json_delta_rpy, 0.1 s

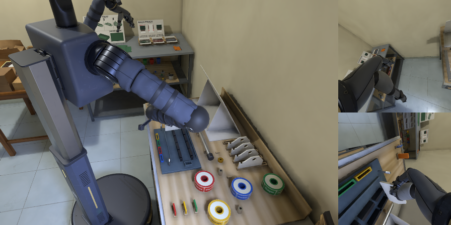R 370 -202 94, 49 -38 -78, 49 86 -11, 0, tips 15 39 125, 21 54 126, 4 53 125, -12 50 121, -27 49 108. L 528 295 481, 0 0 -100, -100 0 0, 96, tips 15 12 123, 21 -106 124, 4 -106 125, -13 -107 122, -28 -104 102. Base. Camera -305 -808 891, 58 53 -62, 67 -75 -1

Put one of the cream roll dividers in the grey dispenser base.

{"right": {"position": {"x": 0.1, "y": 0.2, "z": 0.8}, "grip": 0.01}}
